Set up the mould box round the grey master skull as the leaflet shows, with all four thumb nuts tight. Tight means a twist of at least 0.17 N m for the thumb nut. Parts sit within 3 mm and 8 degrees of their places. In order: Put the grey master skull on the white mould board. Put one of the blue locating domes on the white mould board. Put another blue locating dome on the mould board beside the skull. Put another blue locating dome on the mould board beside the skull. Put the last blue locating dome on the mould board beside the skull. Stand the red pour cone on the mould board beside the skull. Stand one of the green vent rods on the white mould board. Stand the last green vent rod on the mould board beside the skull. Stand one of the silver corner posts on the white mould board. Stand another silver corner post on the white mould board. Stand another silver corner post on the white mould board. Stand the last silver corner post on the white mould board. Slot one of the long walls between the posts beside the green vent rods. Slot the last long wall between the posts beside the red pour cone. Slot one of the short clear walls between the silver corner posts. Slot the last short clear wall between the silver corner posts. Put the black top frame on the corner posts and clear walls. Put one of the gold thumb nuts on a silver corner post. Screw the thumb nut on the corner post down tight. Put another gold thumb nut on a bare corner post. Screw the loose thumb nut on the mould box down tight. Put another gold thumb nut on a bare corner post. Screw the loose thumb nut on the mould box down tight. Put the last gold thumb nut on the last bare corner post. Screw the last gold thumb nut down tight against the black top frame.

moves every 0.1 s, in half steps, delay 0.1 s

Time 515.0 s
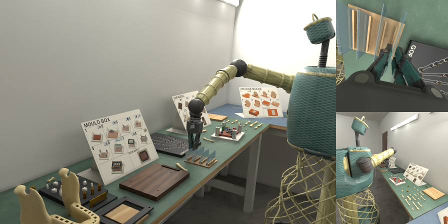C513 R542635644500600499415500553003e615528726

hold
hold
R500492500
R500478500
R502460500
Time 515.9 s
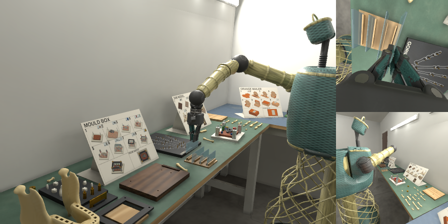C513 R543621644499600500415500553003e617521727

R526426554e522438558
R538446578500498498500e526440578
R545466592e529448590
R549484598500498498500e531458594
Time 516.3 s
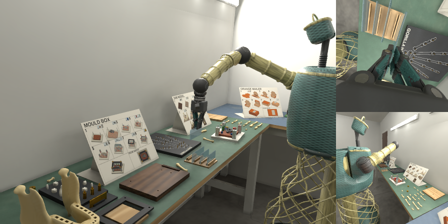C513 R550606660499600499415500552003e624505744

R549496600e533464592
R549500598502498498500e535470590
R551500600502498498500e537472590
R549500600500496500500e541476588
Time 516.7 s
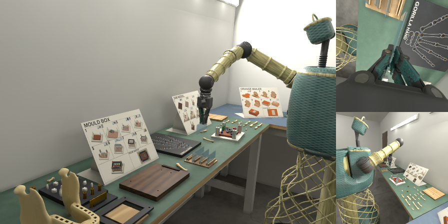C513 R560605678500600500414500551003e629499759

R549500600e545478588
R551500600502498498500e547482586
R549500598502498498500e547484582
R549502598500496498500e551486582
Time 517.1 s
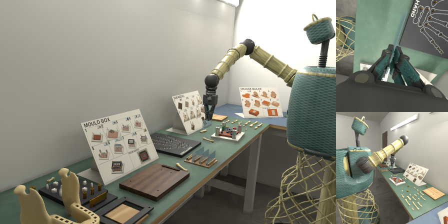C513 R571605700499600500413500549003e639494779

R549500598e556488580
R549500600502498498500e558492580
R551500600502498498500e562494578
R549500598502498500500e564496576
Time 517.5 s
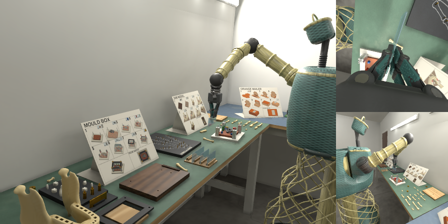C513 R583605724500600500412500547003e655491801

R549500598500498500500e568500576
R547500594500498498500e568502572
R545500590502498498500e566504564
R541500582502498500500e562504556
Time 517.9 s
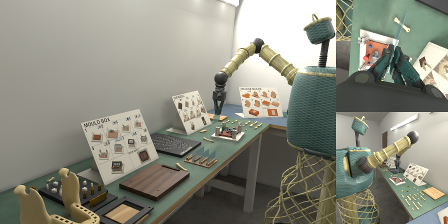C513 R594605745500600499411500546003e670491817

R536500574502498500500e560506552
R532502568
R530508562
R526514552500498498500
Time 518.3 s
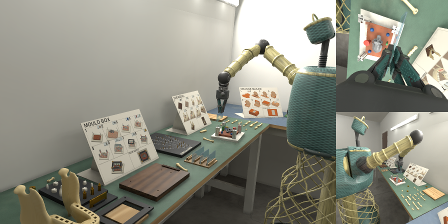C513 R600606758499600500411500545003e680492825

R522520542e528518528
R514526528e514518520
R506530514e498514508
R500528504e490510502
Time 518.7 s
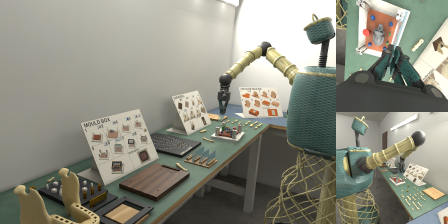C513 R605611766500600499410501544003e687496831

R498522498e490508500
R500514498e494506500
hold
hold
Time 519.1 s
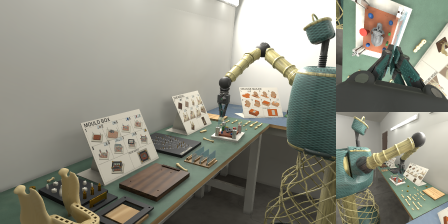C513 R605616766500600500410501544003e685498832

hold
hold
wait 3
R500500498
R502504494
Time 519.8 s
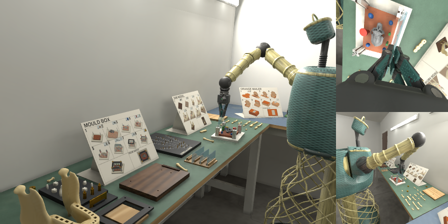C513 R604615766500600500410500544003e685498832

R502506494
R500508498
R500508500
R500510500
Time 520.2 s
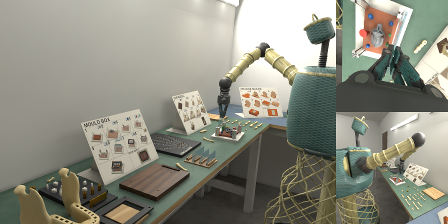C513 R605617766500600500410501544003e684498831

R500510498
R500510498
R500508500
hold
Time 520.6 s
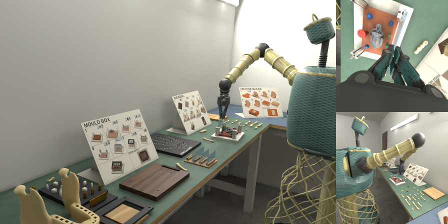C513 R605619766500600500410500544003e683499831

hold
hold
R500510498
R500522498
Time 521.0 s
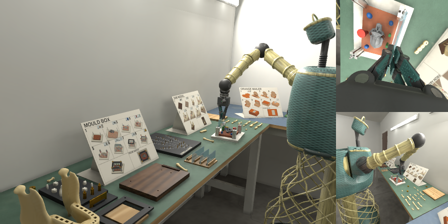C513 R605620766500600500410500544003e682499831

R500530498e486516502
R500534498e486520504
R500532500e486516500
R500530500e488514500
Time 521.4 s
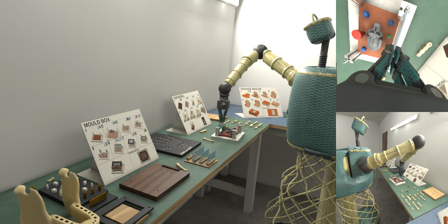C513 R605627766500600500410500544003e679503831

R500524498e490512502
R500520498
R502516500
R502510500
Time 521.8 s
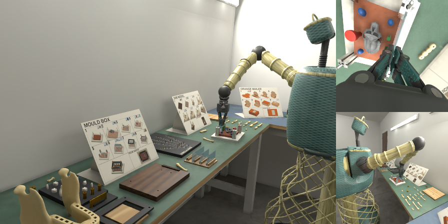C513 R605632766500600500410500544003e677504831

R500504498
hold
hold
R500500500500500500514
R500500500500500500503
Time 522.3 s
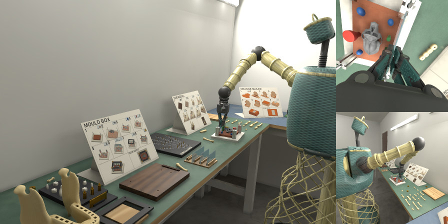C513 R605633766500600499410500544003e677505831

R500496500
R500480498
R500460496
R496440486e516474494
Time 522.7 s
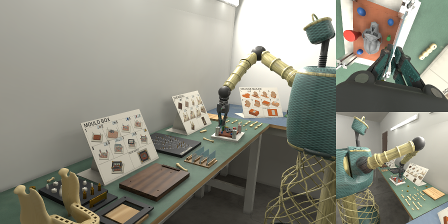C513 R605631766500600499410500544008e677504831

R488434468e504472484
R474452438e470474462
R463476410502502500500e438480442
R457492398e424488434
